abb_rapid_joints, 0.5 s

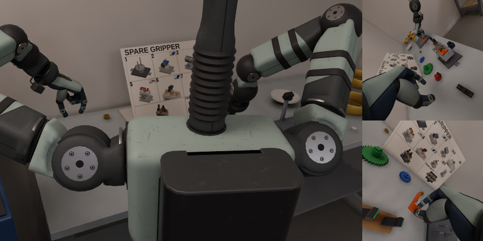R joints 140 27 40 130 49 16 2, 459 -163 939, -2 -2 -100, 100 -2 -2, 0, tips 13 32 104, 13 48 105, 6 38 53, -9 35 47. L joints 157 68 34 112 50 -37 -101, 427 279 1021, 1 -1 -100, -42 91 -1, 17, tips 12 -18 105, 13 -60 105, 6 -36 62, -8 -33 56. Torso joints 694. Base. Camera -471 136 1520, 85 -15 -51, -14 -99 6
T_ROB_R: MoveAbsJ [140.0,27.2,39.8,130.3,48.8,15.7,2.2], vmax, fine, tool0;
T_ROB_R: g_MoveTo 0.0;
T_ROB_R: Set_thumb [12.7,32.3,104.0];
T_ROB_R: Set_index [13.4,48.4,104.9];
T_ROB_R: Set_middle [5.8,38.1,52.7];
T_ROB_R: Set_ring [-8.5,35.4,47.3];
T_ROB_L: MoveAbsJ [157.2,67.5,34.1,112.1,50.1,-36.9,-101.5], vmax, fine, tool0;
T_ROB_L: g_MoveTo 17.3;
T_ROB_L: Set_thumb [12.4,-18.1,104.5];
T_ROB_L: Set_index [13.2,-59.6,104.8];
T_ROB_L: Set_middle [5.5,-36.3,61.9];
T_ROB_L: Set_ring [-8.4,-33.5,55.6];
Set_torso [693.8];
Set_base [0.0,0.0,0.0];

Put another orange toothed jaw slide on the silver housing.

T_ROB_R: MoveAbsJ [139.6,32.3,43.4,130.0,39.8,10.6,-21.9], vmax, fine, tool0;
T_ROB_R: g_MoveTo 0.5;
T_ROB_R: Set_thumb [13.6,40.7,101.1];
T_ROB_R: Set_index [14.2,41.3,102.5];
T_ROB_R: Set_middle [5.8,38.0,52.6];
T_ROB_R: Set_ring [-8.5,35.5,47.2];
T_ROB_L: MoveAbsJ [157.2,67.5,34.1,112.0,50.1,-37.0,-101.4], vmax, fine, tool0;
T_ROB_L: g_MoveTo 17.2;
T_ROB_L: Set_thumb [12.5,-18.2,104.5];
T_ROB_L: Set_middle [5.5,-36.2,61.4];
T_ROB_L: Set_ring [-8.4,-33.5,54.9];
Set_torso [692.9];
Set_base [0.1,-0.1,0.0];
